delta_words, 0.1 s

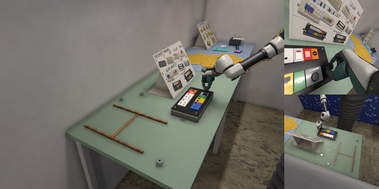R 373 530 1015, 2 100 3, -26 -2 97, 8, tips 18 31 124, 18 64 125, 7 45 63, -10 43 56, -22 42 51. Base. Camera 599, -2 48 87, 100 4 0

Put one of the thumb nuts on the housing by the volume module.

R left 1 down 2 away 1 tipaway 0 close 8t503528489i502472488m500499500r500500500l500500500 B500500500
